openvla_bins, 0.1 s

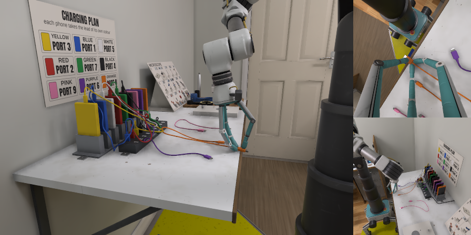R 191 91 725, 25 95 18, -93 18 33, 13, tips 0 -18 200, 10 6 200, -8 4 199. Base. Camera 286, -2 -97 -25

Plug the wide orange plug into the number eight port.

128 128 128 128 128 129 20 128 129 128 128 128 128 128 128 128 128 128 128
